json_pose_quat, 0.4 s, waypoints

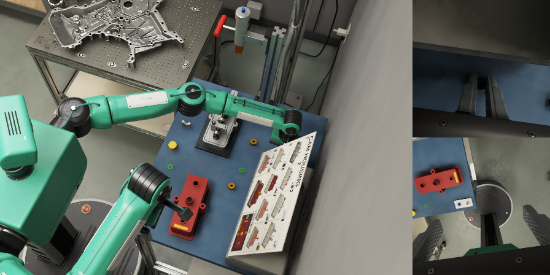R 501 -18 524, 0 0 -100, 0 -100 0, 110. L 750 534 16, -1 -13 -99, -100 3 0, 12. Base. Camera 747 -351 1672, -16 45 -88, 94 34 1
{"right": {"position": [0.501, -0.018, 0.524], "rotation": [0.001, 1.000, 0.000, -0.001], "gripper": 0.110}, "left": {"position": [0.750, 0.534, 0.016], "rotation": [0.047, 0.694, -0.717, 0.044], "gripper": 0.012}, "base": [0.000, 0.000, 0.000]}

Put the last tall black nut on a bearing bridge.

{"right": {"position": [0.500, -0.018, 0.524], "rotation": [0.000, 1.000, 0.000, -0.001]}, "left": {"position": [0.742, 0.534, 0.042], "rotation": [0.047, 0.694, -0.717, 0.043], "gripper": 0.000}, "base": [0.001, 0.000, 0.000]}
